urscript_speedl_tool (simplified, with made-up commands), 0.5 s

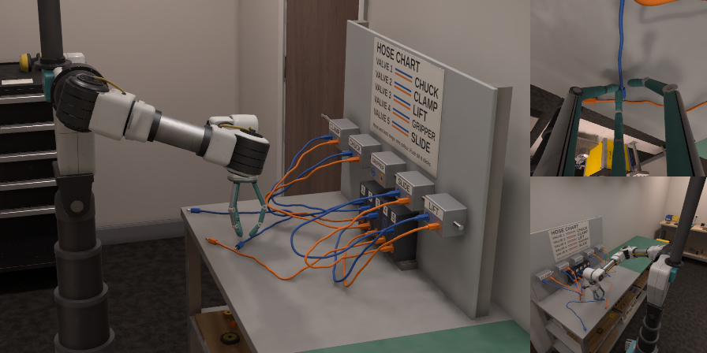R -60 991 2244, -2 97 -23, 46 -20 -87, 14, tips 0 -7 200, 23 14 200, -5 3 200. Base. Camera 1025, 0 34 94, 100 -1 0

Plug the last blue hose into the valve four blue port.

speedl(in_tool([0.007, -0.007, 0.033, 0.00, 0.00, 0.00]), a=5)
rq_move(236)
set_thumb([0.000, 0.000, 0.000])
set_index([0.000, 0.000, 0.000])
set_middle([0.000, 0.000, 0.000])
set_base([0.000, 0.000, 0.000])
